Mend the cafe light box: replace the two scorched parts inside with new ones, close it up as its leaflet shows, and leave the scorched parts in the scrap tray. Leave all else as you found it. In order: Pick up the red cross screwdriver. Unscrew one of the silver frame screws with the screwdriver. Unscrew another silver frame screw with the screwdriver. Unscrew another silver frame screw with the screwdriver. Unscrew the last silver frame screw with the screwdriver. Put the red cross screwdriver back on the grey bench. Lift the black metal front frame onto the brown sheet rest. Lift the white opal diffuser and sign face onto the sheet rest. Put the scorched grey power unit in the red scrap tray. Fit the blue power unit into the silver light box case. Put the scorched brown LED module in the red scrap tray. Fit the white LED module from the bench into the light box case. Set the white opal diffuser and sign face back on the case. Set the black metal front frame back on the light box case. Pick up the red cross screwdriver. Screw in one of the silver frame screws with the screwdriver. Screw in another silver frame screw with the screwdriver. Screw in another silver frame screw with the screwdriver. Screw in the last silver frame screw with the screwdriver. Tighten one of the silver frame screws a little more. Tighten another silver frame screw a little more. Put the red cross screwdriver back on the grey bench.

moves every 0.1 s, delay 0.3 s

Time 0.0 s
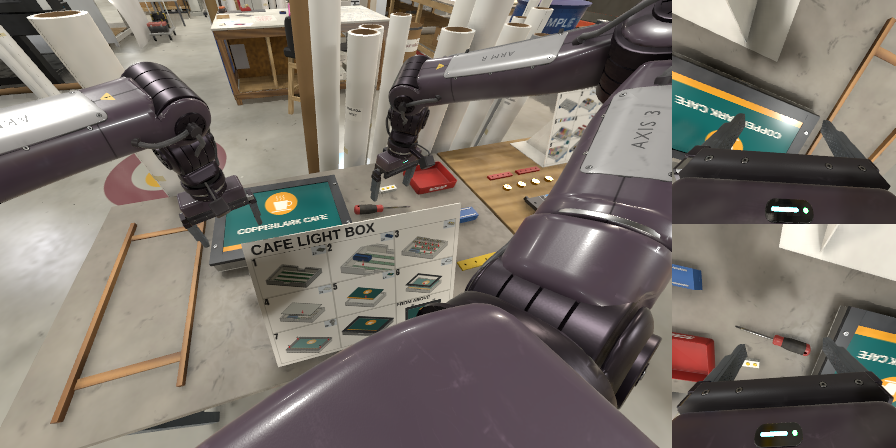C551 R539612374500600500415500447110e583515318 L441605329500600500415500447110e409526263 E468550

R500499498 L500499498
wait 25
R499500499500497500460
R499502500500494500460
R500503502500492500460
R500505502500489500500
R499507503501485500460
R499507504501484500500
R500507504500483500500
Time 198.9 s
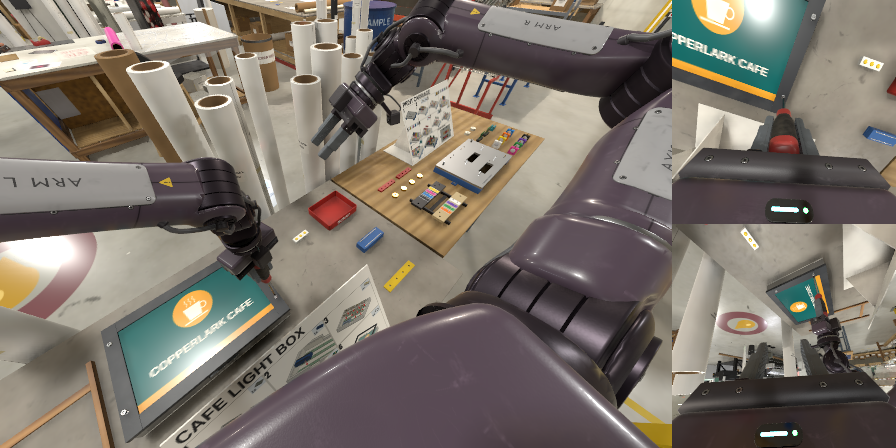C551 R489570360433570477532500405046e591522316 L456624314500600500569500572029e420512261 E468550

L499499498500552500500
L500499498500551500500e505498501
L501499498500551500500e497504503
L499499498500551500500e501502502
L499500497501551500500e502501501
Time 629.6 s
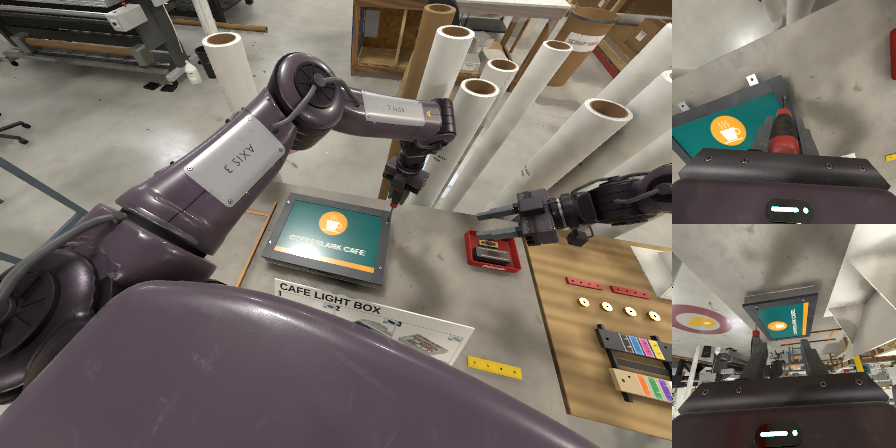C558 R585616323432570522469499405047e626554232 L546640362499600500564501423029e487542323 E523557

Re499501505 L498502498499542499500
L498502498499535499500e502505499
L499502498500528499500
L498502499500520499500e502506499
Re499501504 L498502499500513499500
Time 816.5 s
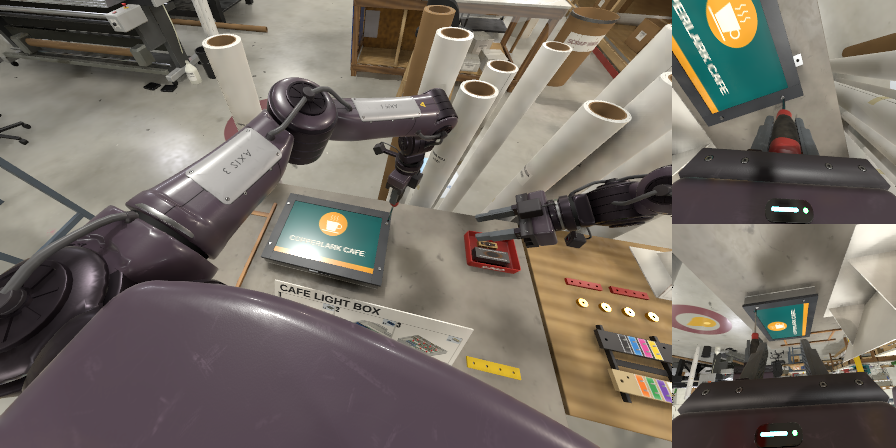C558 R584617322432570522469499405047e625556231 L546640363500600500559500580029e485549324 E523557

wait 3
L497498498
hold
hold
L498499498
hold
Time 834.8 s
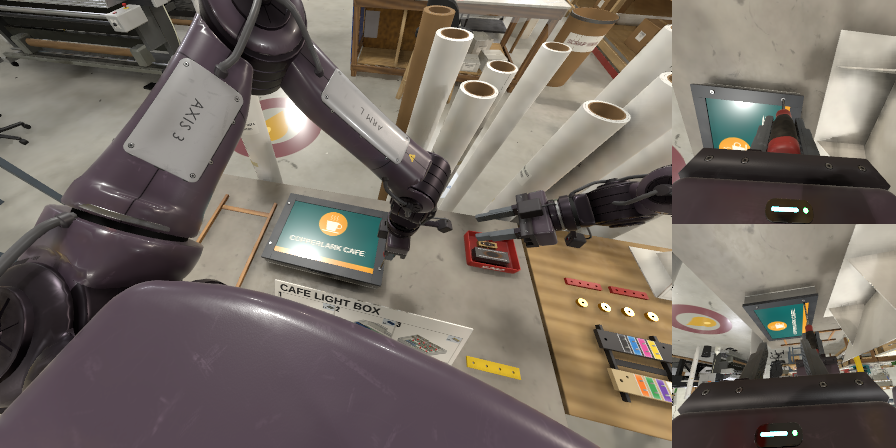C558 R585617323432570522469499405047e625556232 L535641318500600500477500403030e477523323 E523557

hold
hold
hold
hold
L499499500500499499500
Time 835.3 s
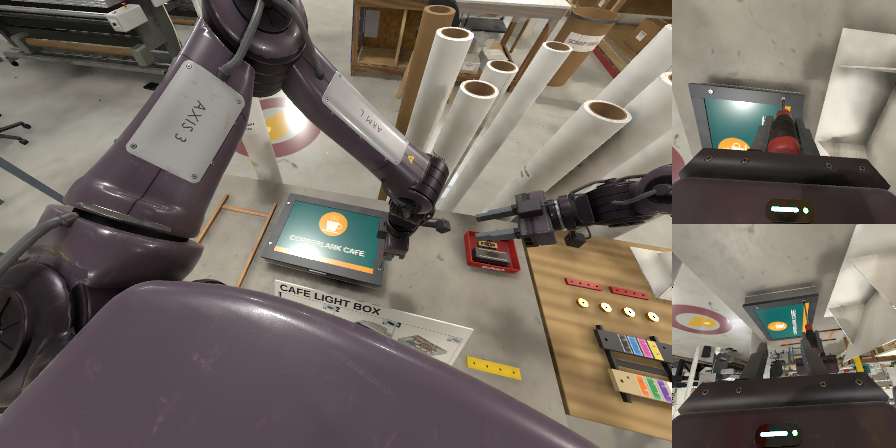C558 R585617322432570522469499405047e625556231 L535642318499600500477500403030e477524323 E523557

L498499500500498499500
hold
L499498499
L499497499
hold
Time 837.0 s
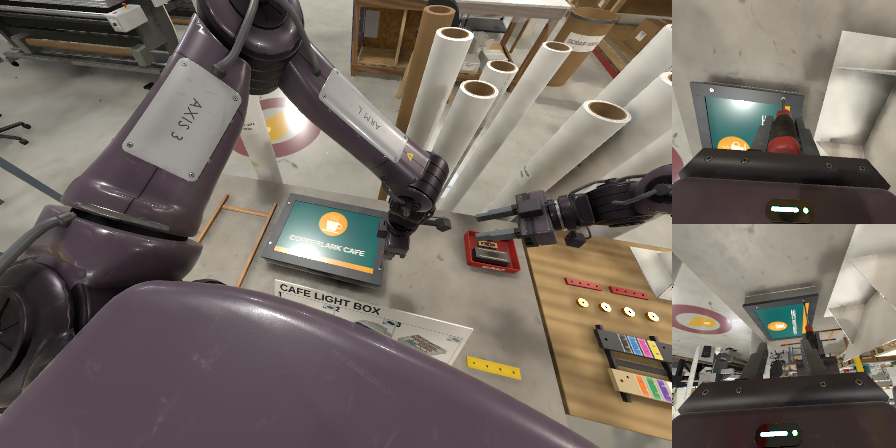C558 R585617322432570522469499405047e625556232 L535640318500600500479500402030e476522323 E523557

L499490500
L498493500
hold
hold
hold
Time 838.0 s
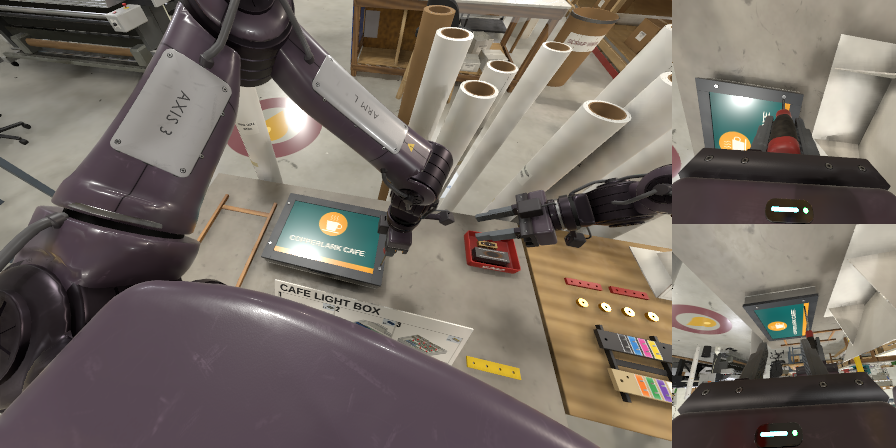C558 R585617323432570522469499405047e625556232 L535636319500600500486500401030e473521323 E523557

L496495504496462495500
L496494506494457495500e476512510
L496494506492453495500
L496494506491451495500
L496494507490451496500
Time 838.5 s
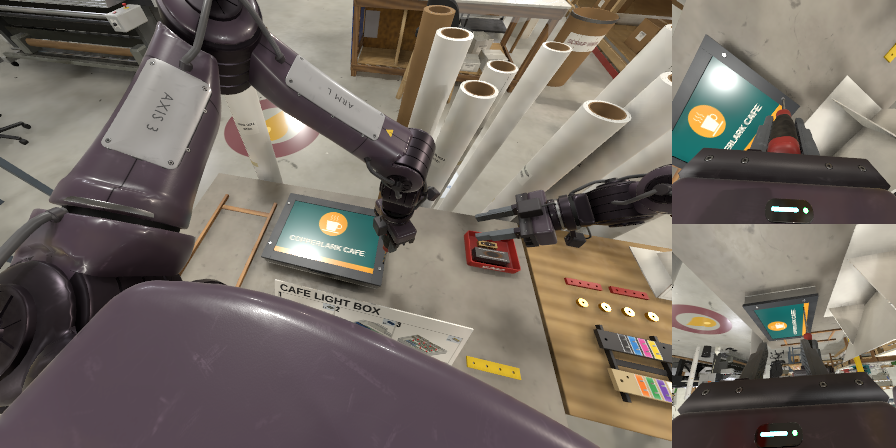C558 R585617322432570522469499405047e625556231 L534633321510599496547492412030e462526328 E523557

L496494507488451496500e474515505
L495495506487451496500
L496495506486451497500
L496496507484452498500
L496496507482453498500e478517500
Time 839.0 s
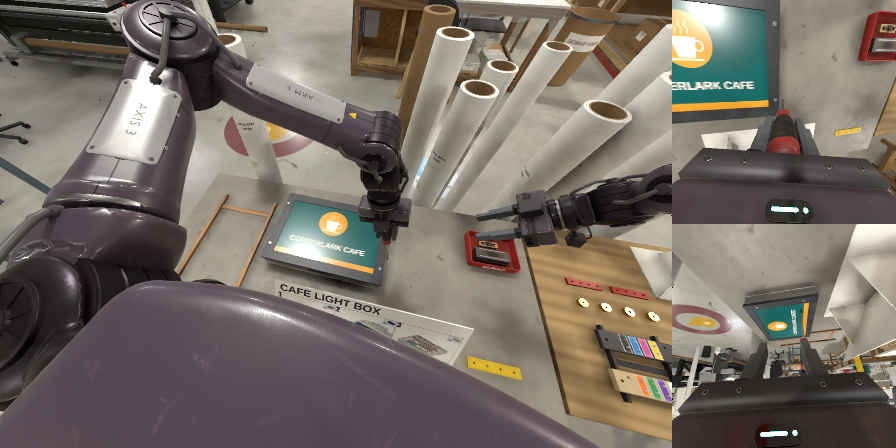C558 R585616322432570522469499405047e625556231 L532630325524597491596475489030e446534332 E523557

L496497507481453498500
L496498506480454498500
L495498507479454499500e480516497
Re499497505 L495498507478455500500
R498499499 L496498506476456500500
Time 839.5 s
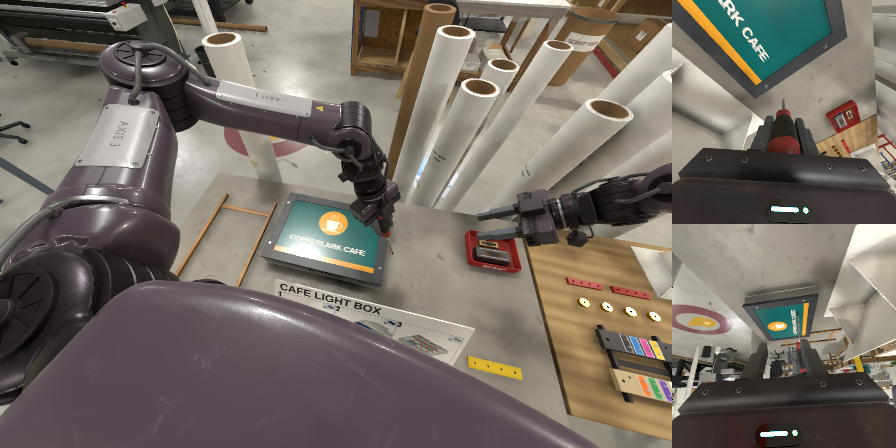C558 R585616322432570522469499405047e626555231 L531628329538592487564484575030e433544332 E523557

R493499500 L497499506474456500500
R486500501 L496501507473457500500
R477498505 L496499508473458501500
R469498507 L495499508472459501500
R462498508 L496500507473463501500
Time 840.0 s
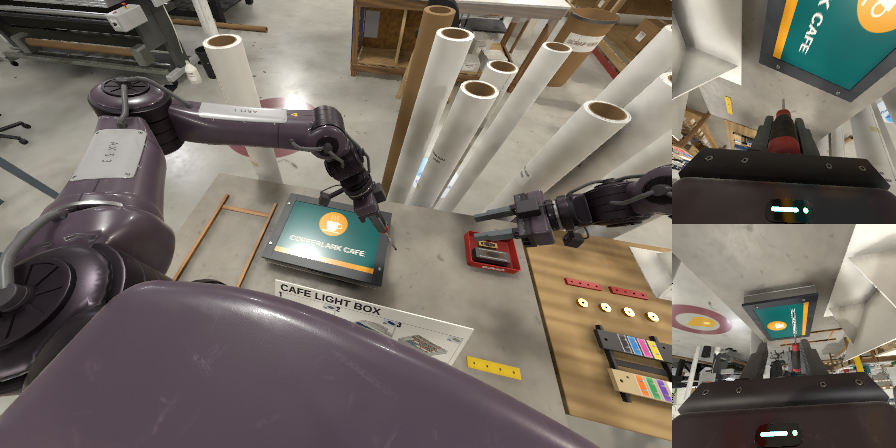C558 R582617323433571522469499405047e625556232 L529629333550585483485528595030e423553329 E523557

R457497509 L496501505474467502500
R456497510501499499500 L497500503478473502500
R457497511 L498500503483479501500e496505498
R461497510e491503522 L499500502488486500500
R467497507 L499499500493491500500
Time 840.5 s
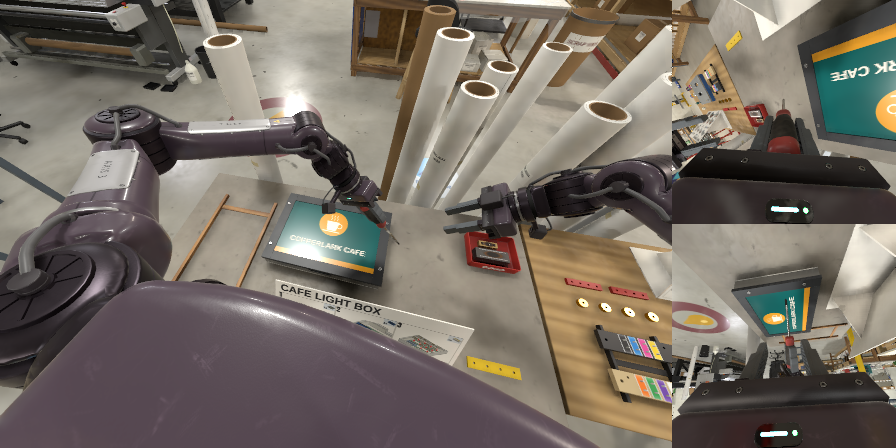C558 R562616328433571521469500405047e624559238 L528630337560577480434562543030e417561325 E523557

R476497504 L499499499497495500500
R484499501
R493499500 L500498499500500500500
hold
L501499499
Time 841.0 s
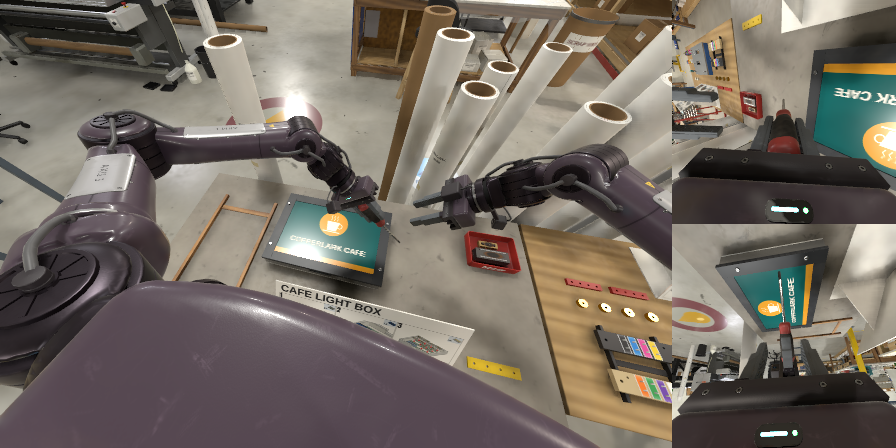C558 R546615332433571521469500405047e620561246 L528630338563575480429566524030e415561324 E523557

R500499499
hold
hold
hold
hold
L500499498
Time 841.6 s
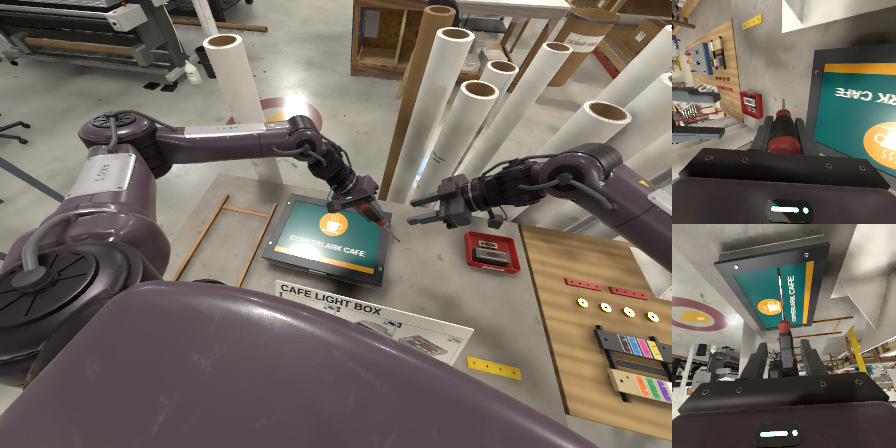C558 R546615332433571522469500405047e620561247 L528630338563575480429566524030e415561325 E523557

R501500498 L501499498
hold
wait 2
R497502499e498507504 Le502505501
R493505500
R489508501
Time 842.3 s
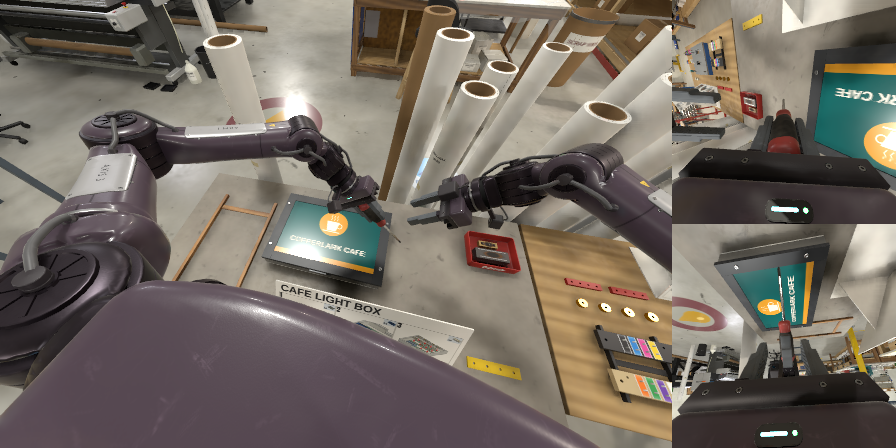C558 R546615332433571522469500405047e620561247 L528630338563575480429566524030e415561325 E523557

R487511503
R484516503
R481519504
R481520505500501500500
R481519505
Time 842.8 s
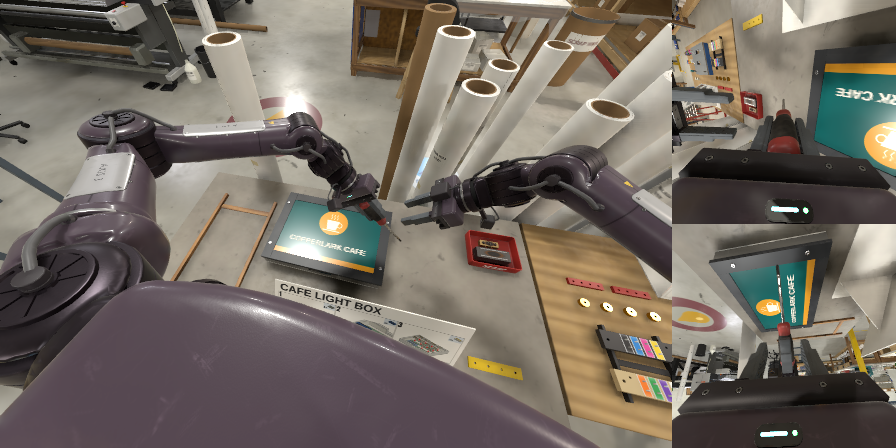C558 R540620334433571521470500405047e618564250 L528628338563575480429566524030e415561325 E523557

R482516503
R485513502
R490510501
R495506501
R498502500
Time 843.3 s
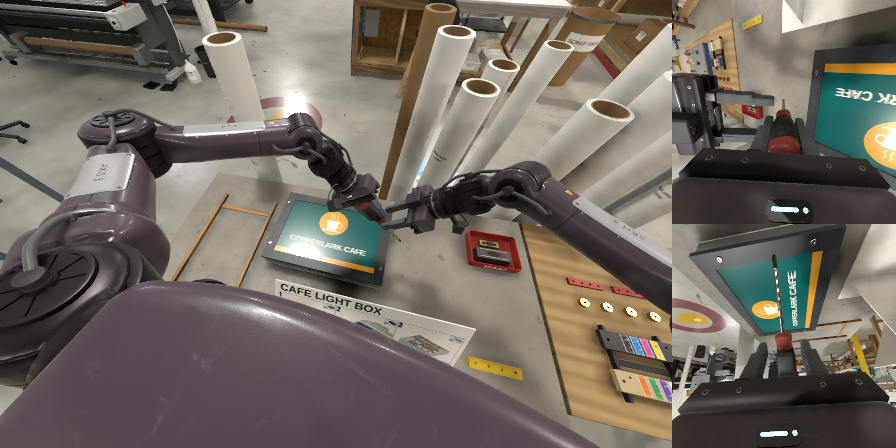C558 R531629337433571522469500405047e613570256 L528629338563575480429566524030e415561324 E523557

R499500498
hold
hold
hold
R500499499500500500460
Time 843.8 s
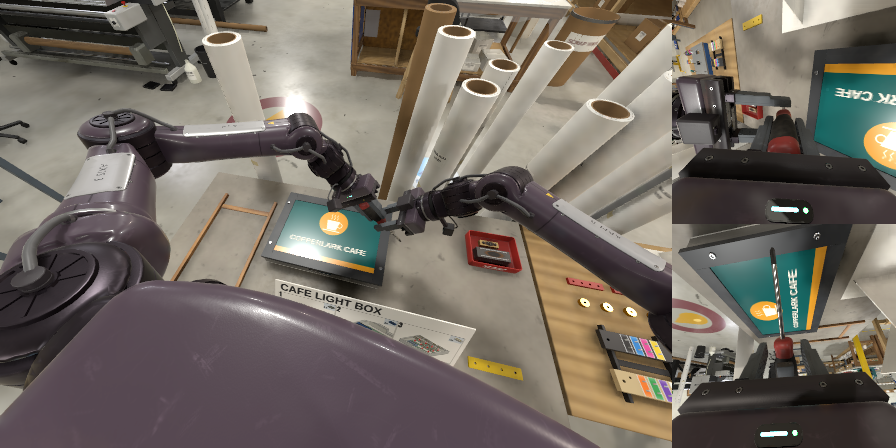C558 R529631337433571522469500405047e612571257 L528628338563575480429566524030e415561324 E523557

R500499499500500500460
R500499498500500500460
R500499498500500500460
R500499498500500500472
hold
hold
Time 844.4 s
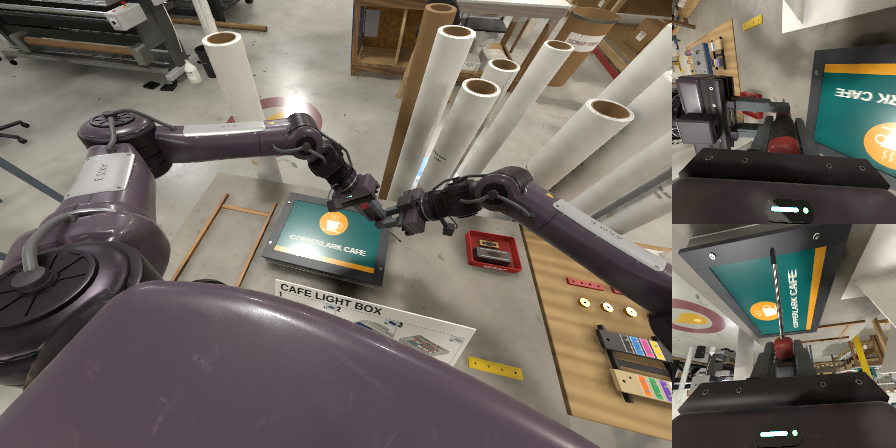C558 R529631337433571522469500405027e612571257 L528628337563575480429566524030e415561324 E523557

hold
hold
hold
L500500499500500500525
hold
hold
hold
L500499498
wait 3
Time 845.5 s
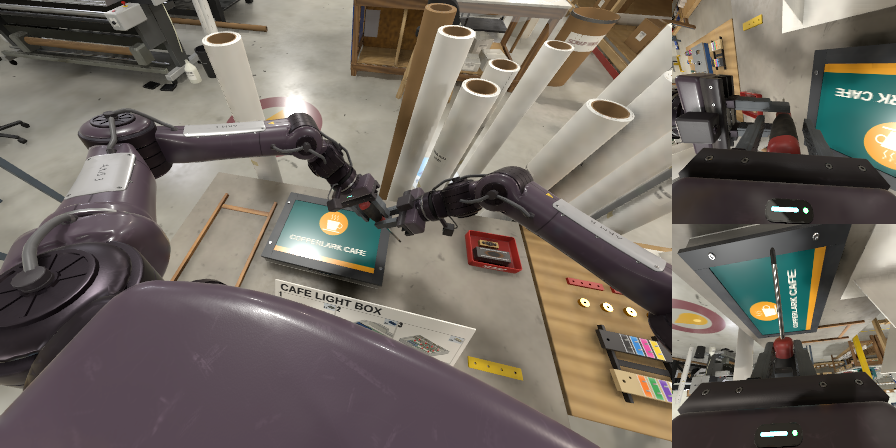C558 R529631337433571522469500405027e612571257 L528629338563575480429566524055e415561325 E523557

L497496499
L493492500
L489486501
L485481502
L481476505
L479473507
L477472507
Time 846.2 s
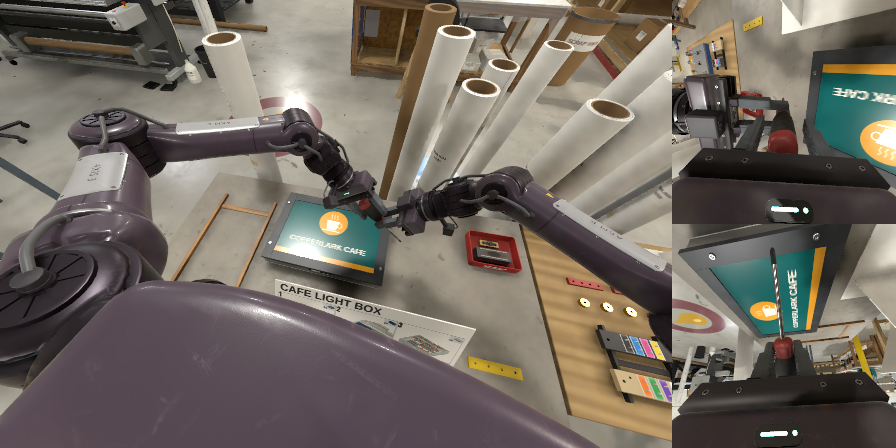C558 R529631337433571522469500405027e612571257 L524623339563575480429566524055e411559322 E523557

L477472506
L480476505
L484480504
L489485503
L493490501
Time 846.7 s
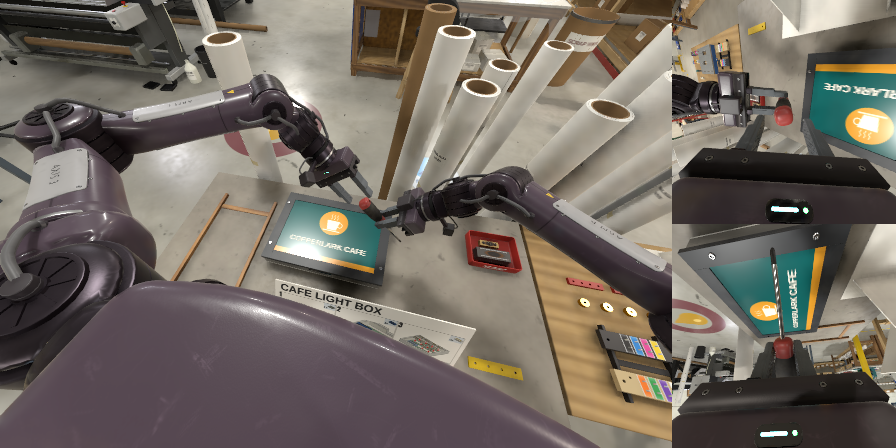C558 R529631337433571522469500405027e612571257 L512609343563575480429566524055e403553317 E523557

L496494500
hold
L501499498
hold
hold
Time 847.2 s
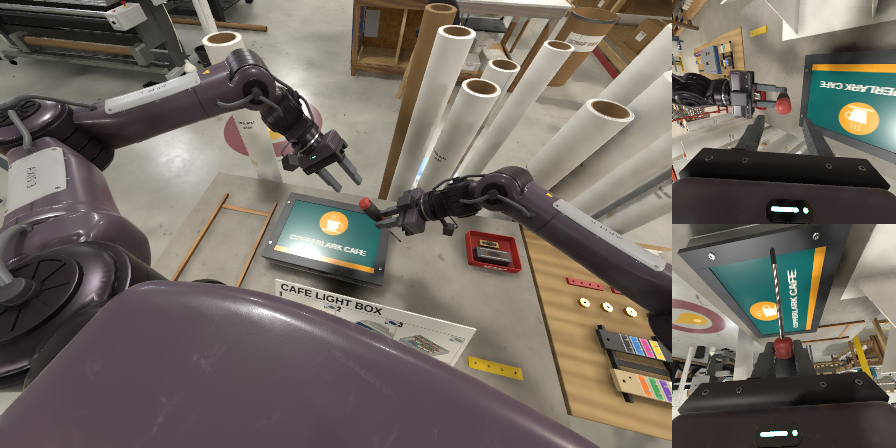C558 R529631337433571522469500405027e612571257 L508604344563575480429566524055e401552316 E523557

hold
L501500498
hold
hold
L501499498
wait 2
R503501498500500499500
R506504498499500497500
R511508496498500495500
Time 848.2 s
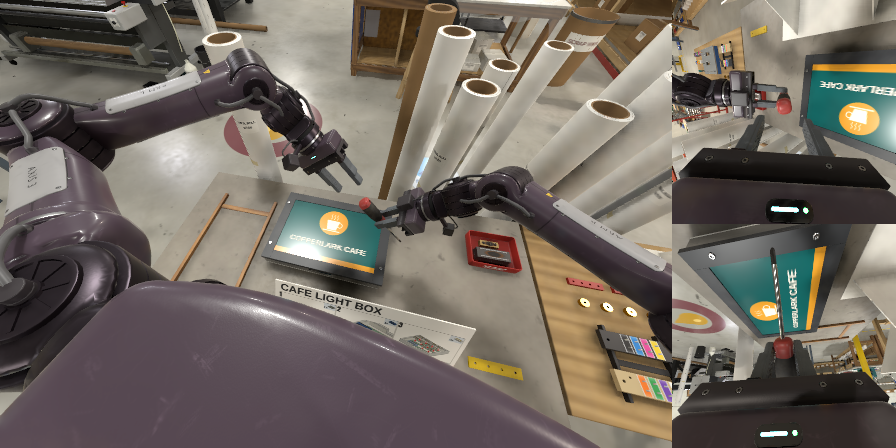C558 R529631337433571522469500405027e612571257 L508604344563575480429566524055e401552316 E523557

R516510495498500493500
R522514494497500490500
R527517492496501488500e500489506
R530518492495501486500 Le503498502
R533519492495500485500e496491508
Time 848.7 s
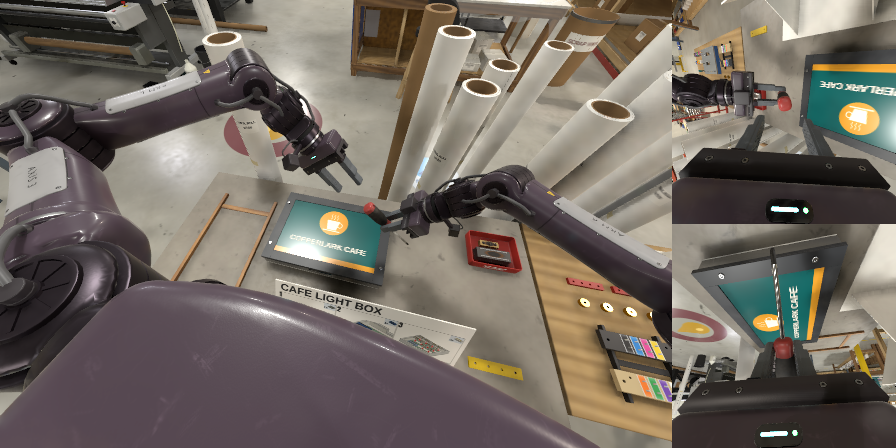C558 R537638335444581518469499405027e612569258 L508604344563575480429566524055e401552316 E523557

R532521490495500484500
R532522489495501484500
R530519492495501484500
R528521493495500484500
R527523493496500486500
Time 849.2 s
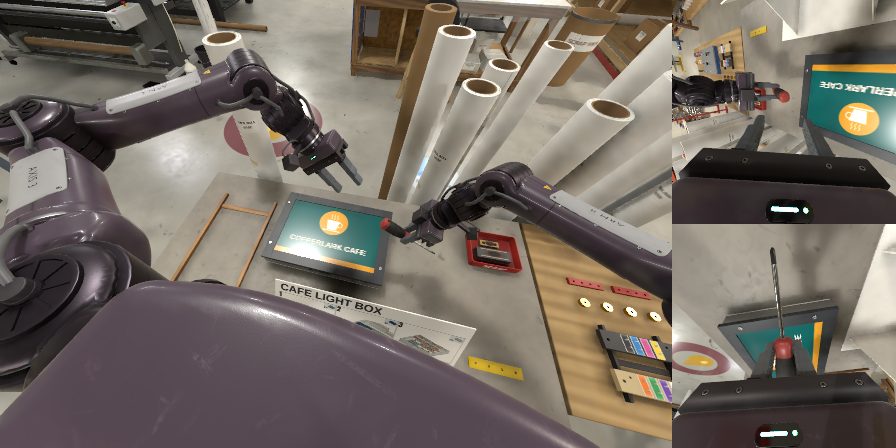C558 R555649331469595510467500406027e611564260 L508604344563575480429566524055e401552316 E523557

R526526493496500488500
R523532494496501490500
R520536495497501491500
R514537496498500492500
R509533497499500494500e484512511
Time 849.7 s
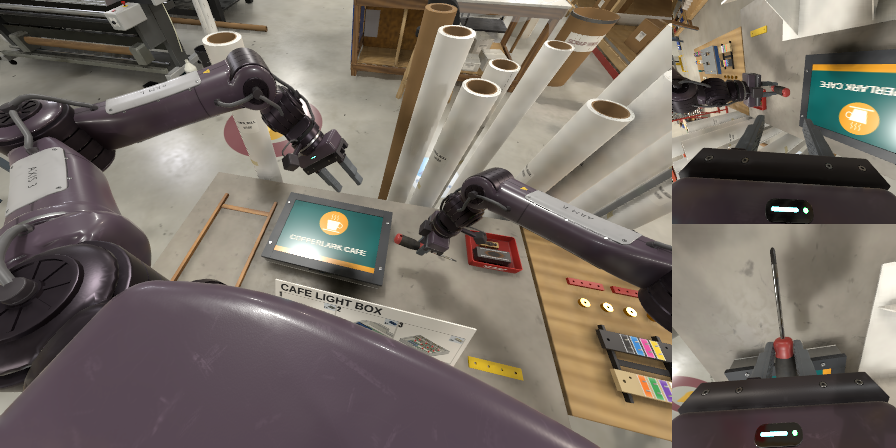C558 R568665329492600502466499406027e606566266 L508604344563575480429566524055e401552316 E523557

R504528497 Le503497502
R502521498500500499500
R501515498
R500510498
R500504498
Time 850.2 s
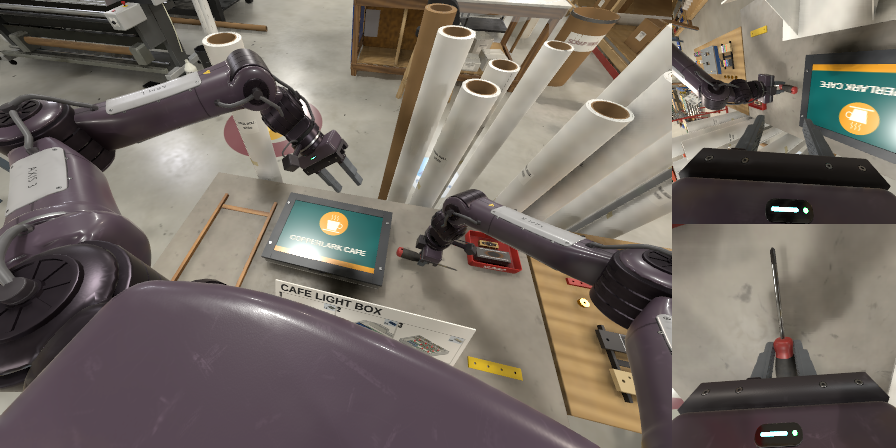C558 R572681328500600500466500406027e599573270 L508605344563575480429566524055e401552316 E523557

hold
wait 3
R501498498
hold
hold
hold
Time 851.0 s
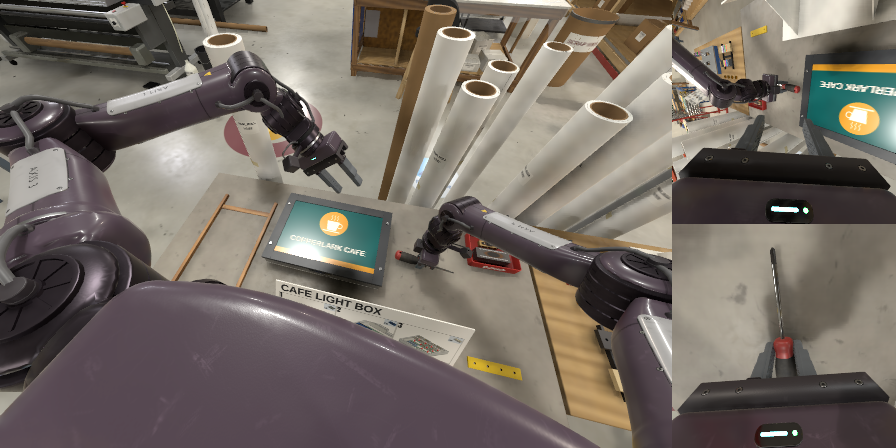C558 R572684328500600500466500406027e598575270 L508605344563575480429566524055e401552316 E523557

R501502498e500506501 Le503506503
R501505497
R500504496
R500502498
R500503497
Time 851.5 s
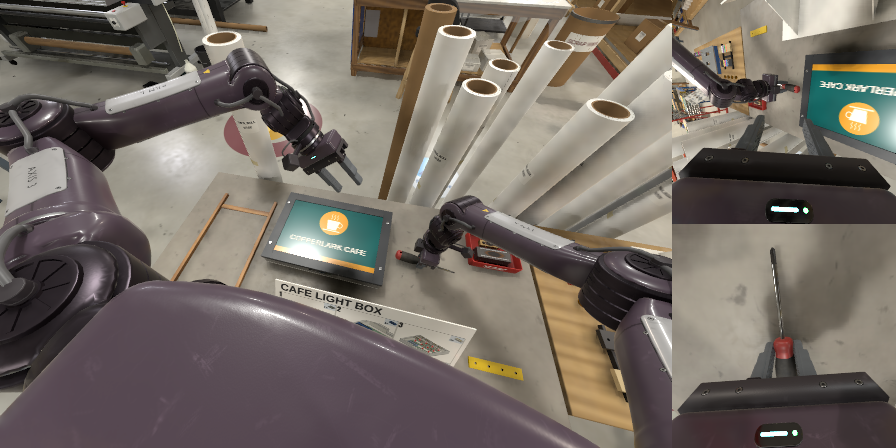C558 R572683327500600500466500406027e599574270 L508603344563575480429566524055e401552316 E523557

hold
R500500498
hold
hold
R500499498500500500523
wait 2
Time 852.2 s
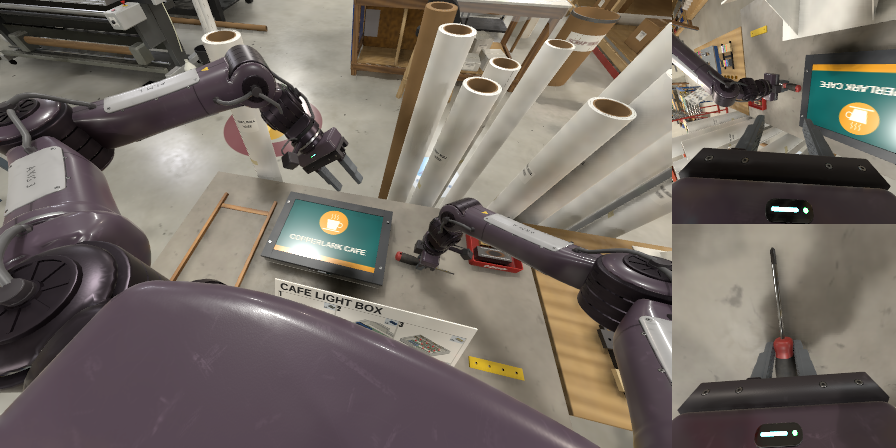C558 R572685327500600500466500406027e598575269 L508603344563575480429566524055e401552316 E523557

hold
hold
hold
hold
hold
R501493499
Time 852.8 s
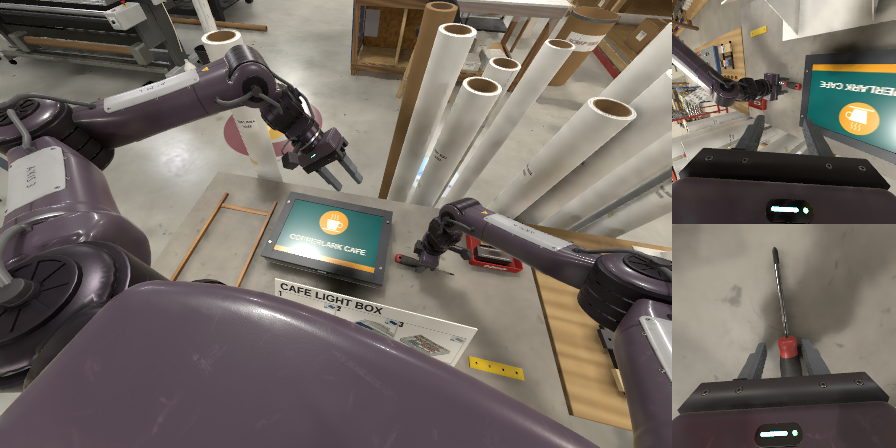C558 R572685327500600500466500406050e598575269 L508603344563575480429566524055e401552316 E523557

R501486499
R500477499
R499470498
R501463497
R503458496500500500540 L500499498500500500540
R505454496500500500540 L501499498500500500540
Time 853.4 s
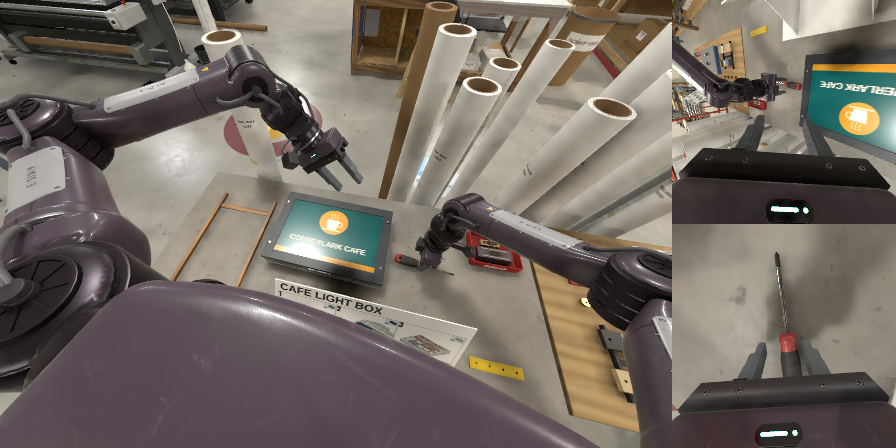C558 R572677327500600500466500406050e602571268 L508603344563575480429566524055e401552316 E523557

R507453495500500500540e511475495 L501499499500500500540
R508453495500500500540e509469496 L501499499500500501540
R507455495500500500540e506463498 L500500498501500501537
R506459496499500500539e503462499 L500500498e502502501
R506465496e500466499
